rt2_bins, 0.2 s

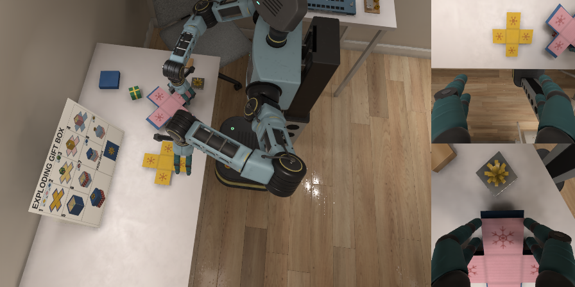R 389 13 853, -8 -12 -99, -81 58 -1, 65, tips 19 -41 131, 19 40 131, -19 48 131, -19 -48 131. L 305 377 1097, 0 0 -100, 0 -100 0, 112, tips 19 66 131, 19 -66 131, -19 -66 131, -19 66 131. Base. Camera 185 734 2118, 2 -37 -93, -99 -12 2

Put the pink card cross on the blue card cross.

0 128 127 127 129 127 127 140 128 128 128 128 128 128 128 128 128 128 128 128 128 128 128 128 128 128 0 128 128 128 128 128 128 128 128 128 128 128 128 128 128 128
